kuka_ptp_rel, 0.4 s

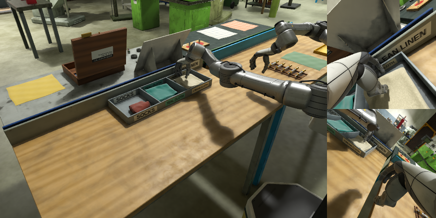R joints 77 64 -55 125 -116 90 -105, 531 -152 145, 2 0 -100, 100 1 2, 50, tips 13 18 134, 25 84 135, 7 84 136, -11 85 132. L joints 83 18 -71 37 59 -57 45, 910 91 49, 0 0 -100, -100 -3 0, 35, tips 14 -24 134, 25 -77 135, 6 -74 135, -12 -77 132. Torso joints 654. Base. Camera -64 1094 755, 62 -53 -58, -65 -76 -1

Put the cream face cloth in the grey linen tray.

L: PTP_REL {A1 0.39, A2 0.96, A3 0.35, A4 1.76, A5 -0.65, A6 -0.87, A7 0.78}
L: GRIP(37.0)
L: SET_middle({middle_x 0.7, middle_y -2.4, middle_z 0.2})
